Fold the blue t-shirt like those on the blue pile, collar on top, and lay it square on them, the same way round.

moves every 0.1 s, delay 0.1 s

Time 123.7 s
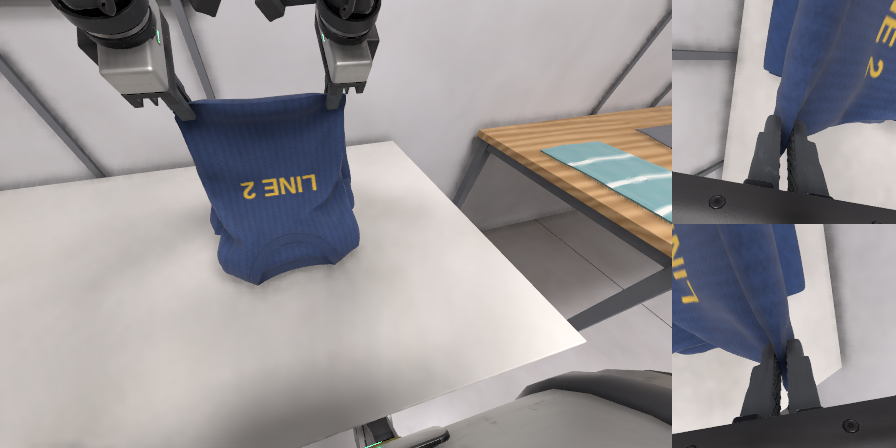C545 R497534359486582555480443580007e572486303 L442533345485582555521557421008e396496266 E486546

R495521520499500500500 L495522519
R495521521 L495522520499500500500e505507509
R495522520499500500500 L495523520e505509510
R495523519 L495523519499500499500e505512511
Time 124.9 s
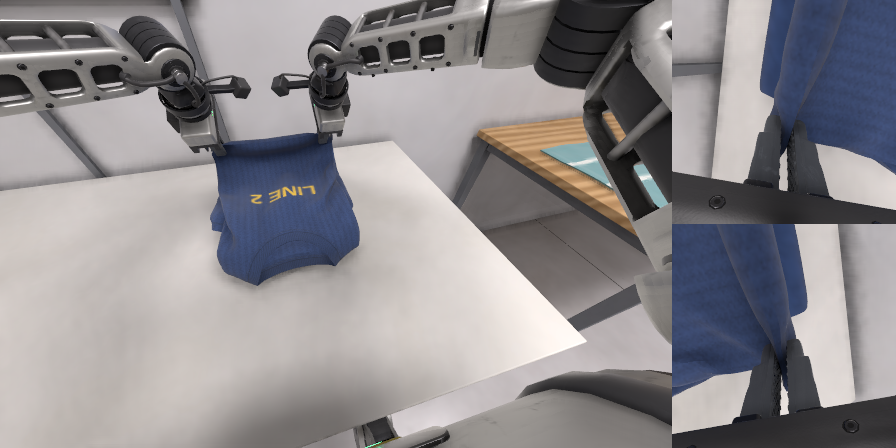C545 R490562384486585551478447582007e557504316 L436561369487585551522553418008e404511280 E486546

R496515514499500500500 L496515514499500500500
R496514512 L496515513
R497512512 L497513512
R497511511499500500500 L497512510499500500500
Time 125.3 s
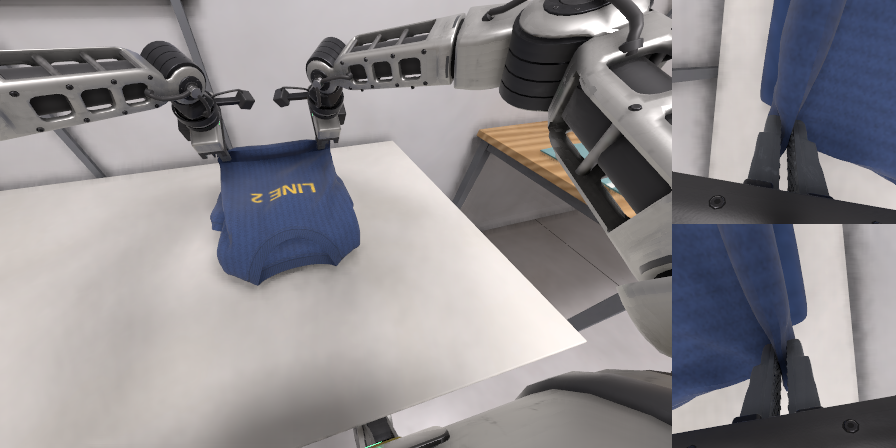C545 R489568390487585550478448583007e552509318 L434567374487586550522552417008e408515283 E486546

R497511510 L498511510
R497510509 L498511510
R498509509 L497509509
R498508508500501499500 L497508507
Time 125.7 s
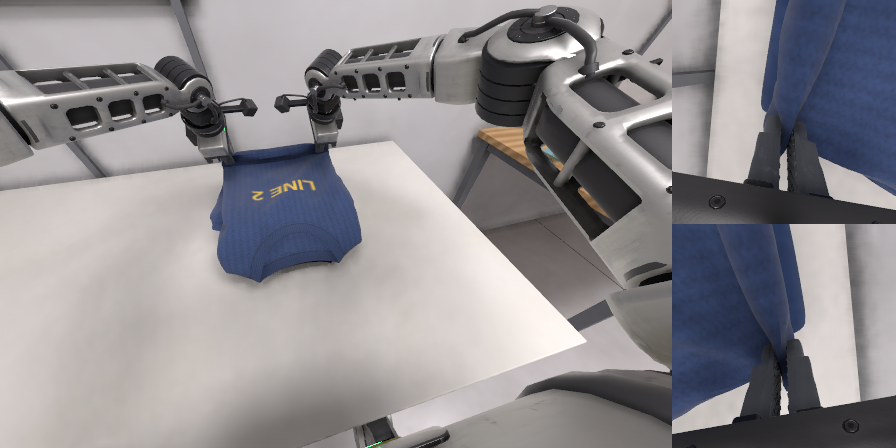C545 R488572394486586549478449583007e548514319 L433572379487586549522551417008e411519285 E486546

R498507508 L498508507499500500500
R498507507499500500500 L499507506
L499504504
R500501501
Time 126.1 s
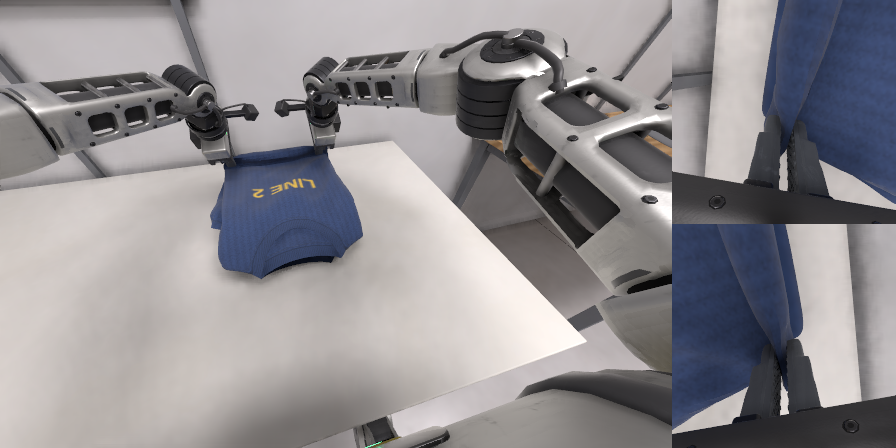C545 R487575396487587548478450584007e544517319 L432575381487587548522550416008e414521287 E486546

hold
hold
L500500500
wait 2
R500501502 L499501502
R499502504 L499502504
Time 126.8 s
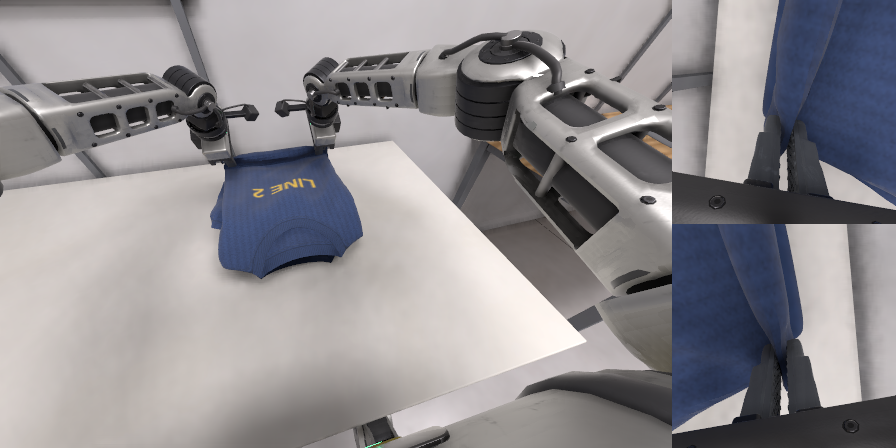C545 R487575396487587548478450584007e544517319 L432575381487587548522550416008e414521287 E486546

R498504506501500500500 L499504505
R498504506 L498504506501500500500
R498504507501500500500 L498504507
R498504507 L498504507501500500500
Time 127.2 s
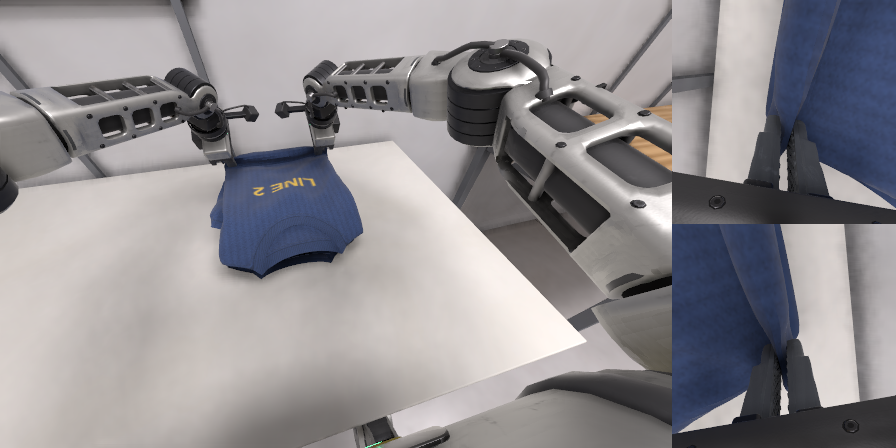C545 R486576399487586549478449583007e541519319 L431576383487586549522551417008e417523288 E486546

R498505508501500500500 L498505508
R498505508 L498505508501500501500
R498505507501500500500 L498505507501500501500
R498504507502500501500 L498505506
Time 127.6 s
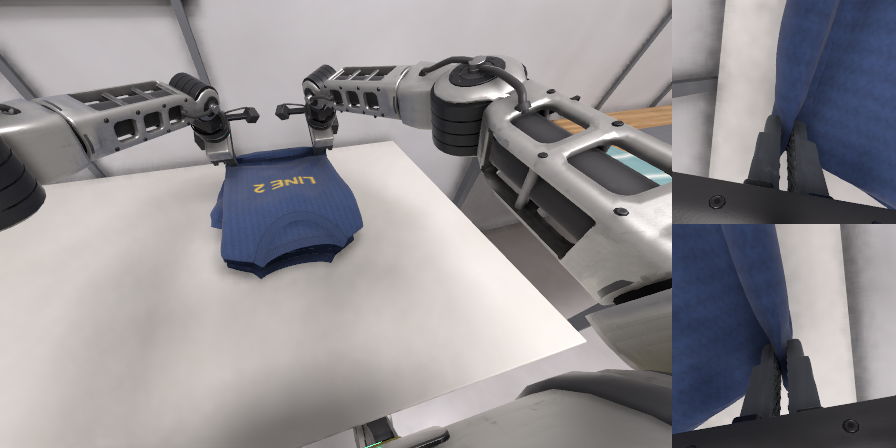C545 R485578402487586550478448583007e537523318 L431578387487586550522552417007e420525290 E486546

R498503506 L499503506501500500500
R499503505 L499502505
R499502503 L499502503501500500500
hold
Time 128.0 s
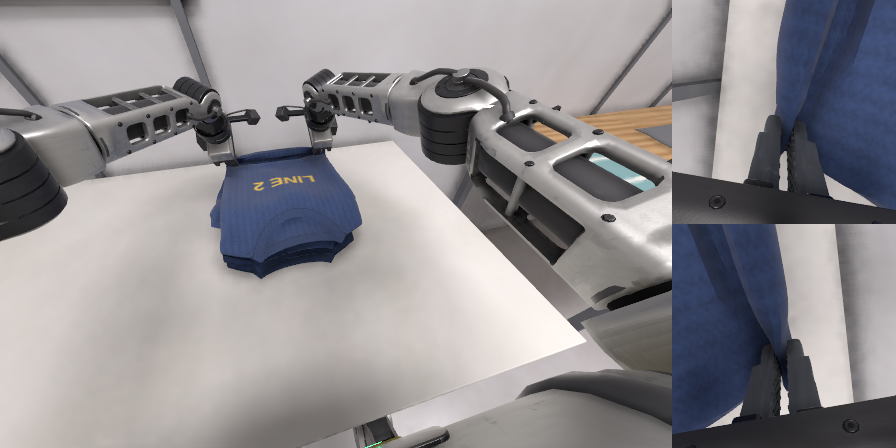C545 R485579404486585551479447582008e535525318 L430579389487585551522553418008e422527291 E486546

hold
hold
hold
R501497497 L500497497
R502493493 L501492494
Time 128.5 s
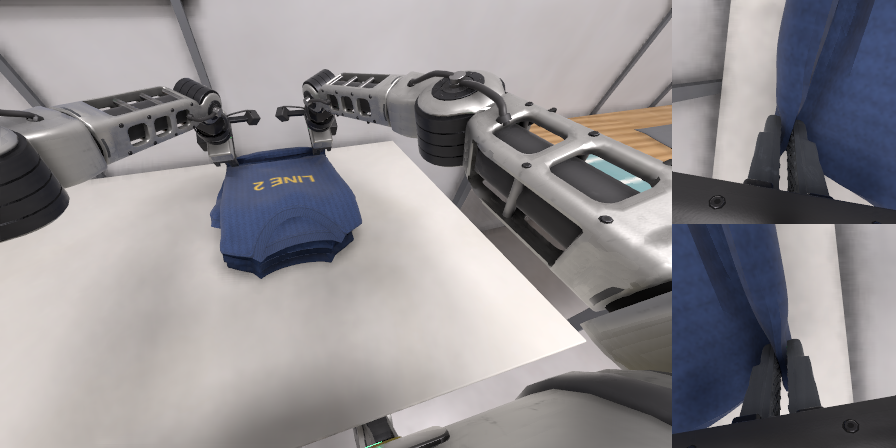C545 R485579404486585551479447582007e536524318 L430579388487585551522553418008e421526290 E486546

R503489491 L502488492
R503488490 L503487491
R503486488 L503486489
R504485487 L503485488
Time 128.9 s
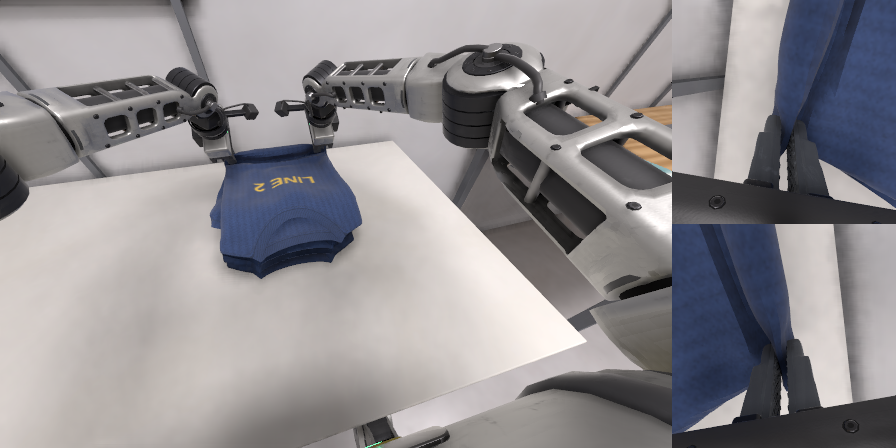C545 R486574399486585551479447582007e543517319 L431573384487585551522553418007e416521288 E486546

R504484486 L504483487
R504483485e514480497 L504482486
R505481483 L504480485
R505479482 L504479484
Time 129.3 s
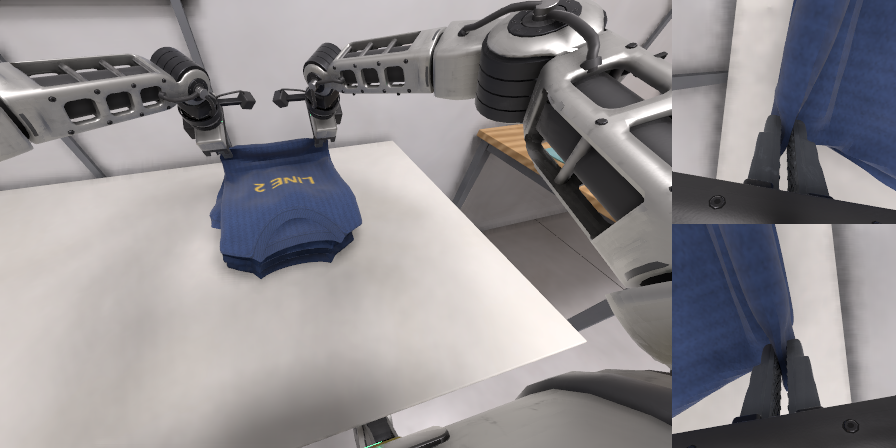C545 R488566392486585552479447582007e550509317 L433566378487585551522553418007e410516284 E486546

R505477481 L505476483
R505475480 L505474480
R506473477 L505472478499500500500
R506471476499500500500 L506471477
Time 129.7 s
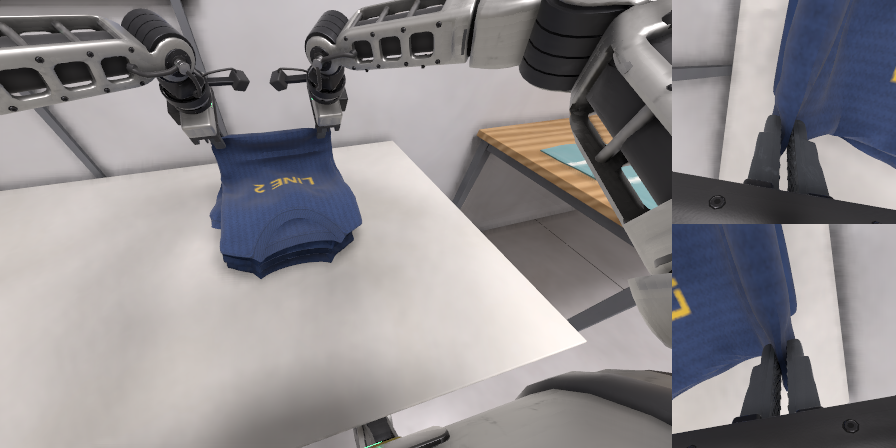C545 R490555383486585552479447582007e557500314 L435554370487585551522553418007e405509280 E486546

R506469475 L507469476e492479487
R507468474499500499500 L507468474499500500500e493479486
R507468473498500499500 L507467473e494481486
R507468472 L507467473498500499500e494483486
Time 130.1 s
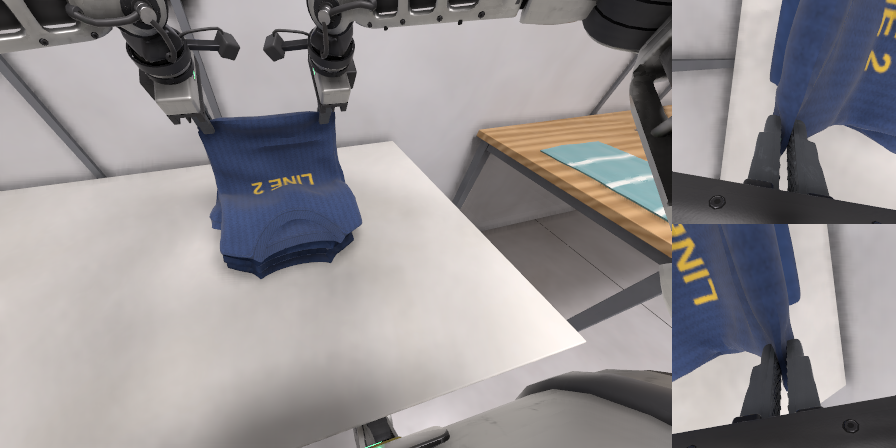C545 R493542372487585550478448583007e564492310 L438541359487585551522552418007e402500274 E486546

R507468472 L507467472e495483486
R507468472498500500500 L508468471e497483487
R507469471 L508468471498500500500
R508469471498500499500 L507468471
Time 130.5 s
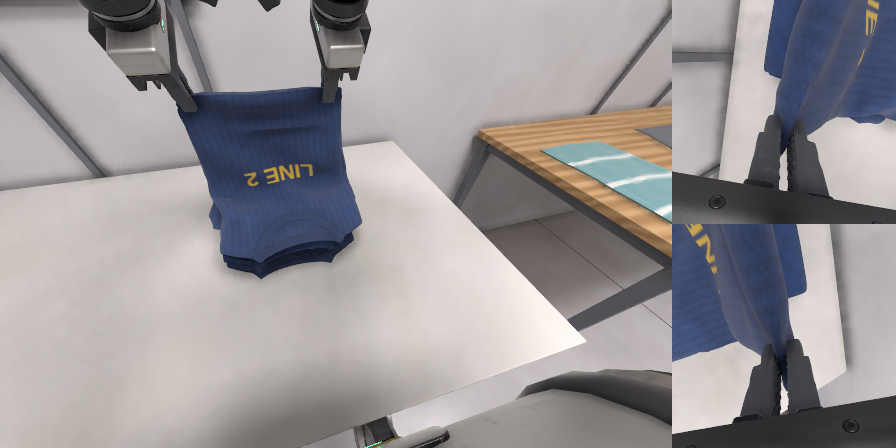C545 R496528360487586549478449583007e569485304 L441526346487586549522550417007e400493267 E486546

R508469471 L507468471498500500500
R507469471498501499500 L508468471498500500500
R507470471497501499500 L508469470497500499500
R507470471497500499500 L507470470497500499500
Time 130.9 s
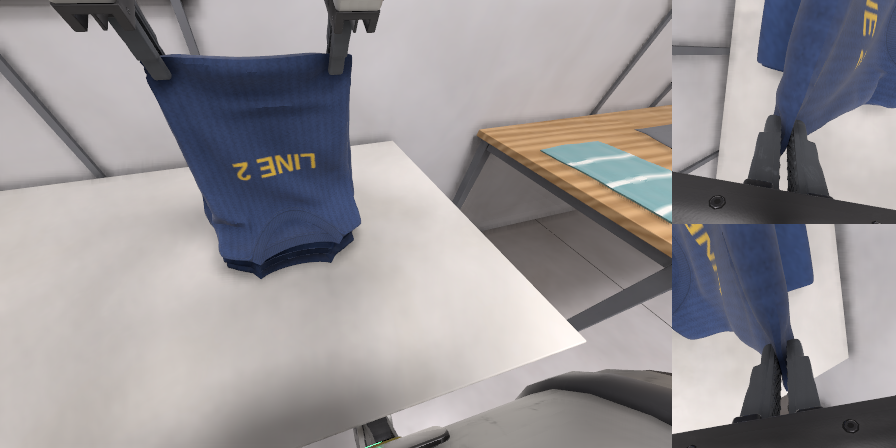C545 R499514347488588546478452585007e573479297 L444513333488588546522548415007e400487262 E486546

R508471471496500499500e505487485 L507471470496500499500
R508473472496500499500e504487485 L508473470496500499500
R507477473496500499500 L508476471496500499500
R507481472496500499500 L508479471496500499500e505487488
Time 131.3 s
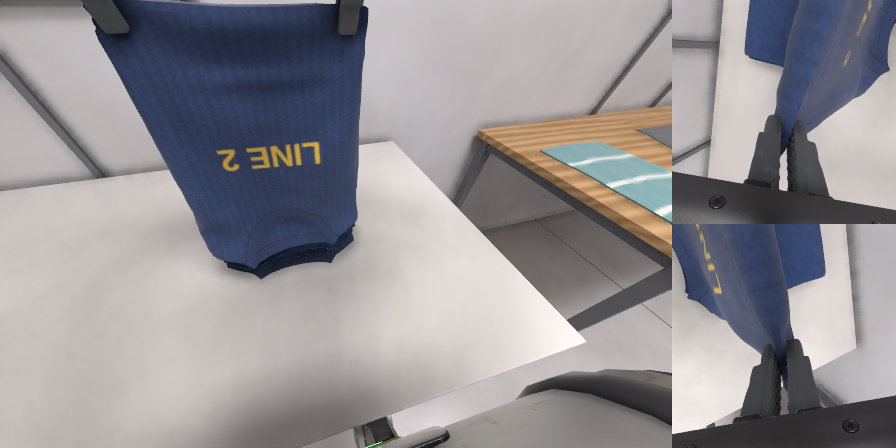C545 R503503335489590542477457587007e575474291 L447501320489590542523543413007e401481257 E486546

R507485472496500499500 L507484472495500499500e506484484
R507488473495500499500 L507488472495500499500e505486484
R506493474493500498500 L507493474494500499500e502491489
R506497475493500498500 L506497475493500498500e502492489
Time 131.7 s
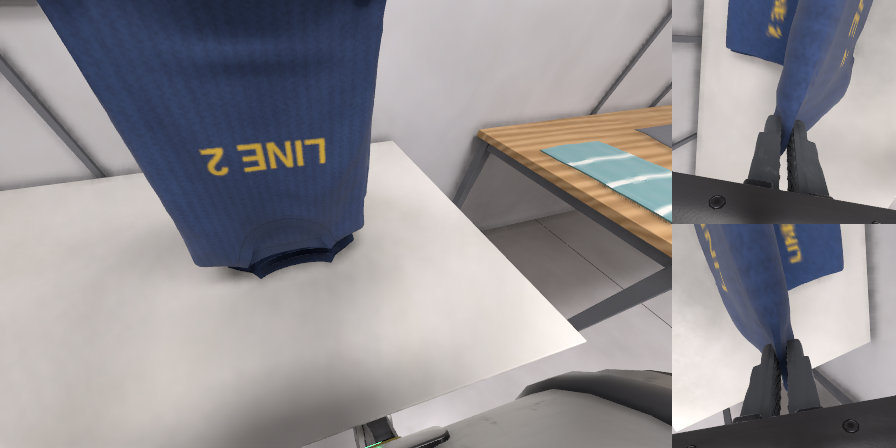C545 R506497323491593535477464590007e576472288 L450495308491593535523536410007e403475251 E486546

R506501477493500498500 L506501477493500498500e501492487
R506503477494500498500 L506503478494500498500e500495490
R505504479494500498500 L506504480494500498500
R505506482494500499500 L505506481494500499500
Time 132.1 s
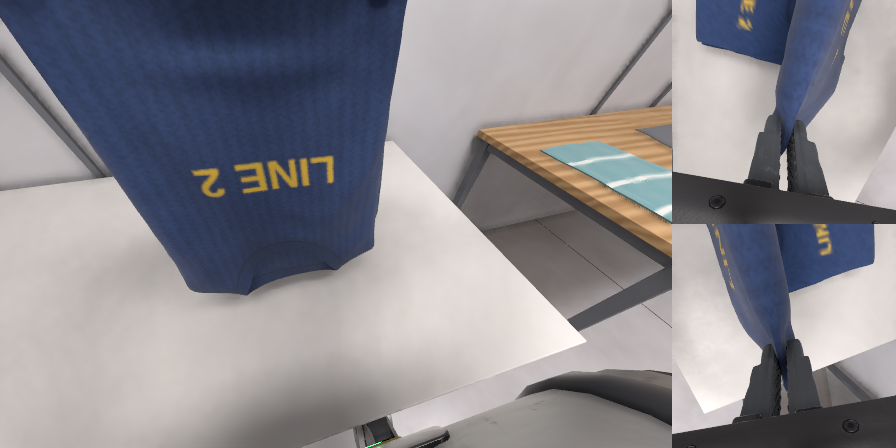C545 R508498313494596526476473593007e578471286 L453496298493596526524527407007e402473247 E486546

R504507484494500499500 L504507484494500499500
R504507486495500499500 L504507486495500499500
R503507487496500499500 L503508487496500498500
R503508488496500499500 L503508488496500499500
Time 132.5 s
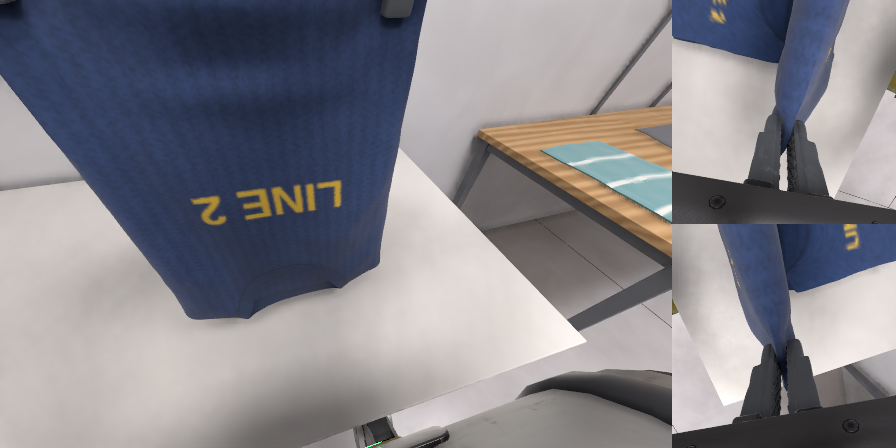C545 R510502306495598519475480595007e580472285 L455500292495598519525520405007e401474246 E486546

R503508490496500499500 L502508490496500499500
R503508491496500499500 L502508491496500499500
R502507492496500499500 L502507492496500499500
R502507492497500499500 L502507492497500499500
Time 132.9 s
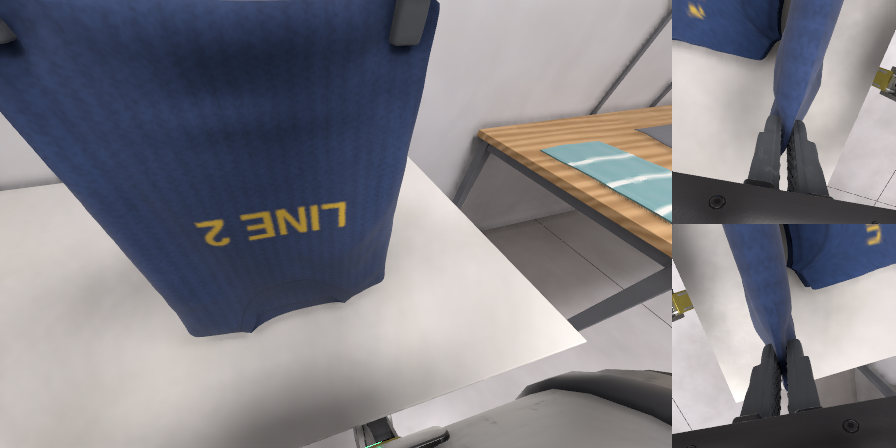C545 R511505302496599514475486596007e581473286 L456503288496599514525514404007e400475246 E486546

R502507493497500499500 L502506493497500499500
R501505494497500499500 L502505494497500499500
R501503497 L501503497
R500501499 L500501499
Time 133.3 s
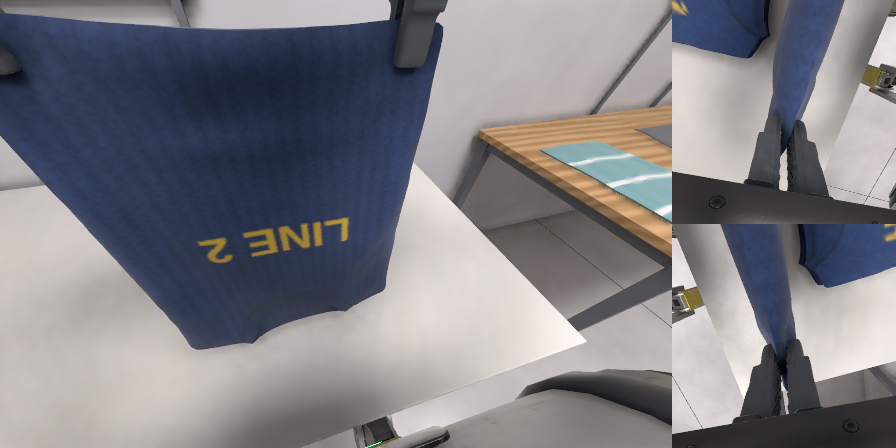C545 R511507300497599510475489596007e582474286 L456505285497599510525511404007e399476246 E486546

hold
hold
hold
hold
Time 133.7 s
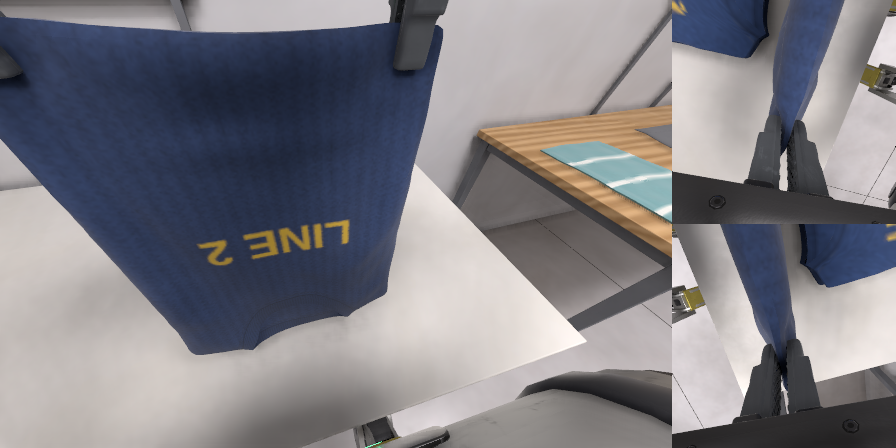C545 R511507300497599510475489596007e582474286 L456505285497599510525511404007e399476246 E486546

hold
hold
hold
hold
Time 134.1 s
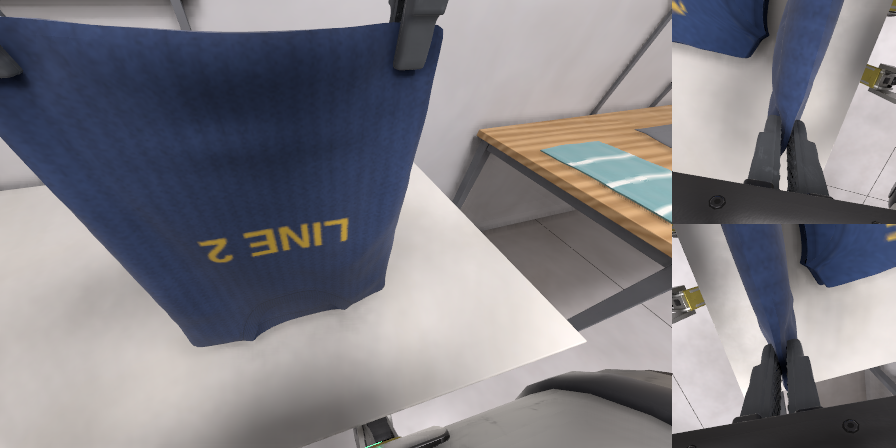C545 R511507300497599510475489596007e581474286 L456505285497599510525511404007e399476246 E486546

hold
hold
hold
hold
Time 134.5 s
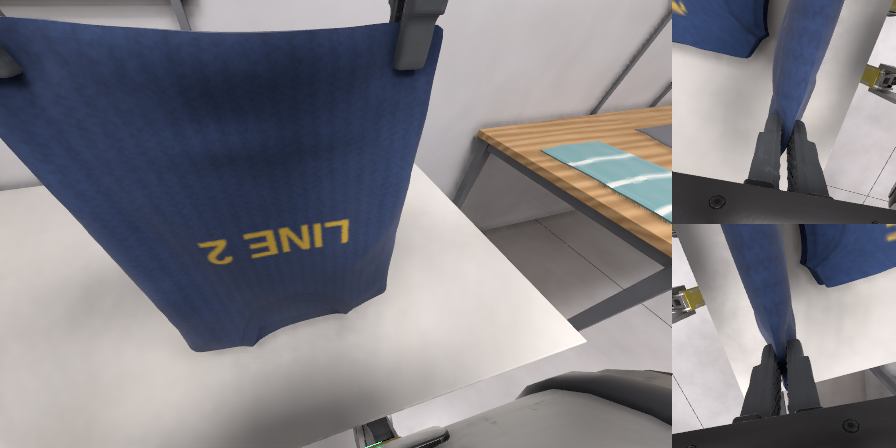C545 R511507300497599510475489596007e581474286 L456505285497599510525511404007e399476246 E486546

hold
hold
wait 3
R500503501 L500503501
R500506503 L499506503
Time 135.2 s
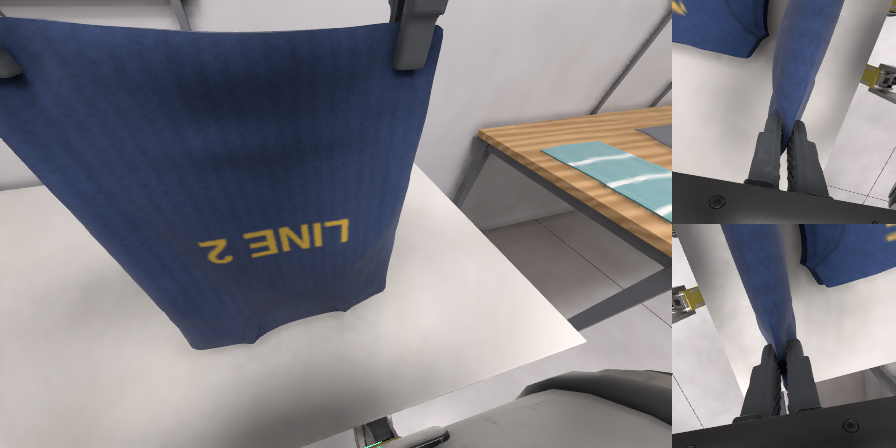C545 R511507300497599510475489596007e582474286 L456505285497599510525511404007e399476246 E486546

R499508505501500500500 L499508504501500500500
R499508505 L499508505e498500499
R499509504 L499508505
R499509505501500501500 L499509505501500500500
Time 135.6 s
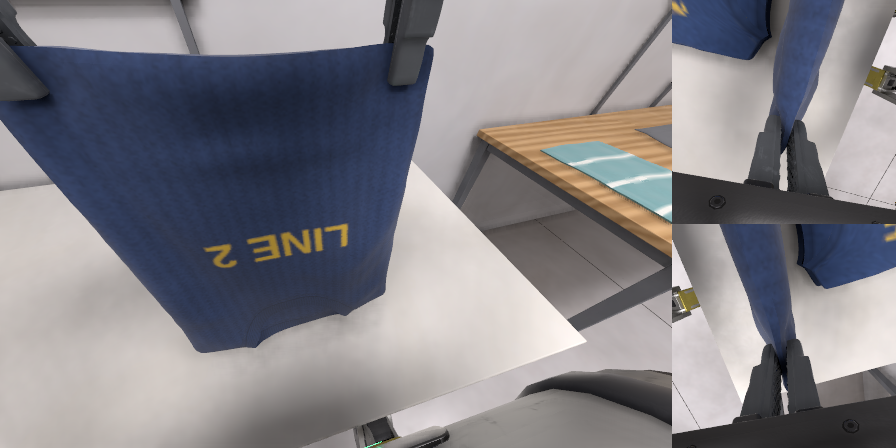C545 R511511302497599511475488596007e582475288 L456509287497599511525512404007e398477247 E486546

R499510507 L499510506
R499510507501500500500 L498510507501500501500
R498511508501500500500 L498511508
R498512509 L498512509502500500500
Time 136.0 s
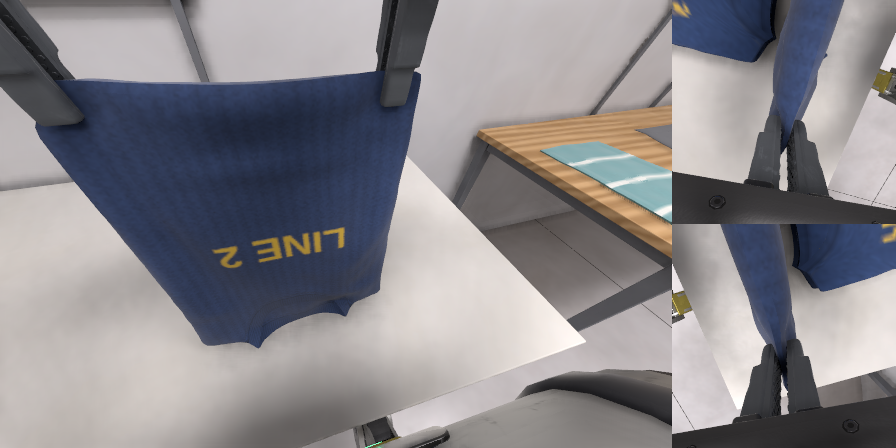C545 R510516304497599513475487596007e582476289 L455513290496599513525513404007e397478248 E486546

R498513510501500500500 L497513511502500500500
R497513512502500500500 L497514512502500500500
R496514513502500501500 L497515513
R496515513502500501500 L497515513502500501500
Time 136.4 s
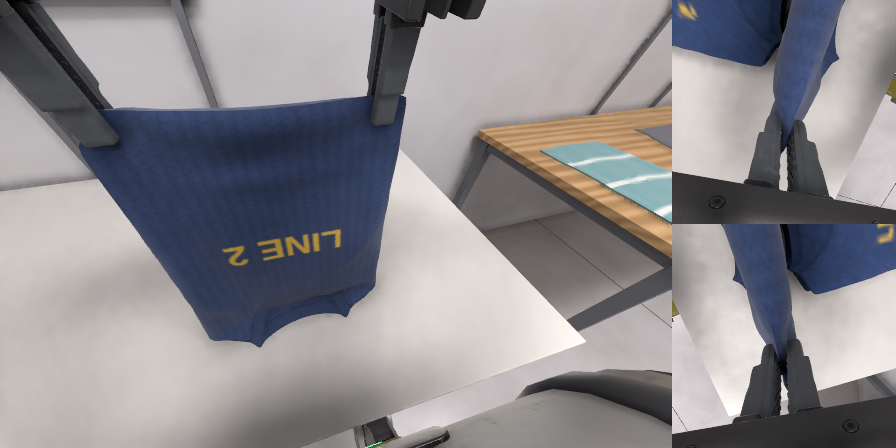C545 R509521309496599515475484596007e582478292 L454520295496599515525516404007e396481250 E486546

R497515514502500501500 L496515514502500501500
R497514514502500500500 L496515515502500500500
R496514514502500501500 L496514515502500500500
R496514515503500501500e498503503 L496514515503500501500e500503503
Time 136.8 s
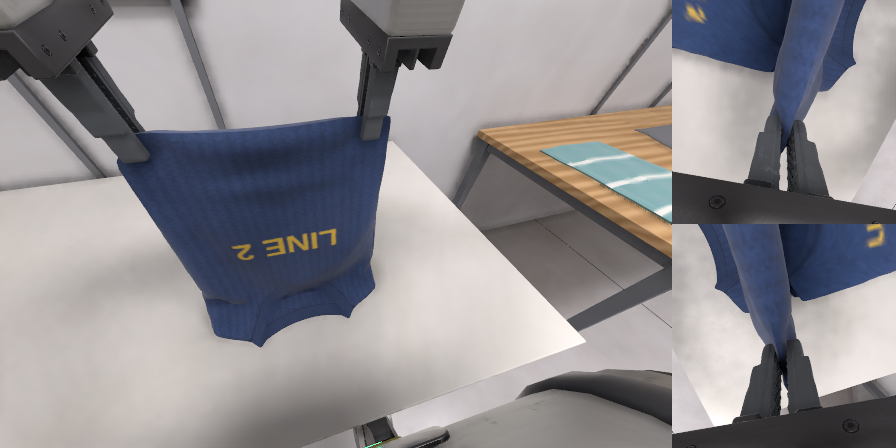C545 R508528315496598518475482595007e581481295 L453526301496598518525518405007e395484253 E486546

R497513515 L496513515503500501500
R496512514503500501500 L496512515
R496512515503500501500 L496512515502500500500
R496511515503500501500 L496511515503500501500
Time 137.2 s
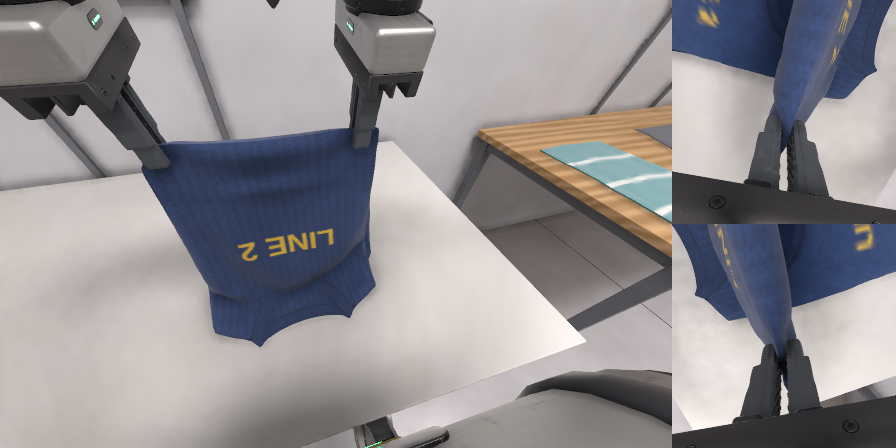C545 R506534322494597522475477594007e580482297 L451532308495598521525522406007e395486255 E486546

R496509515 L496510516503500501500
R496509515503500500500 L496510517503500501500
R496508516503500501500 L496509517503500501500
R496507517503500501500 L496508517503500501500
